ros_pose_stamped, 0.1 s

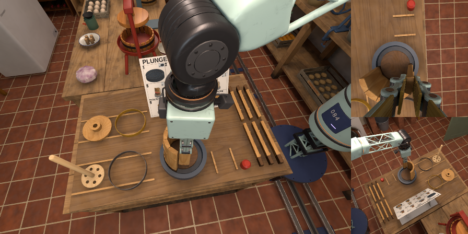R 961 118 1121, 1 4 -100, 20 98 4, 15. Camera 1010 291 1593, -6 -50 -86, -99 16 -2
pose: {position: {x: 0.9606, y: 0.1178, z: 1.1207}, orientation: {x: 0.099, y: 0.995, z: 0.021, w: 0.004}}
gripper: {position: 0.0147}

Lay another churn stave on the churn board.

pose: {position: {x: 0.9299, y: 0.0856, z: 1.1267}, orientation: {x: 0.025, y: 1.000, z: 0.018, w: 0.000}}
gripper: {position: 0.0001}
